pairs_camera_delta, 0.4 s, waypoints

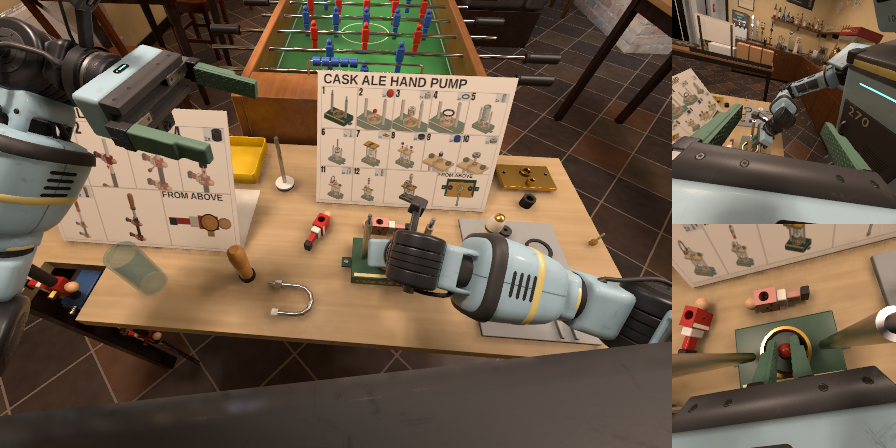R 115 55 614, 3 3 100, 100 4 -3, 18. L -120 -117 322, 97 26 -1, -22 78 -59, 110. Base. Camera 580, 0 -59 -81

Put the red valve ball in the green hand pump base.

R: position x=+0 y=+2 z=+2 rotation rx=+0.0 ry=-0.1 rz=+0.0 grip=-8 | L: position x=+0 y=+0 z=+0
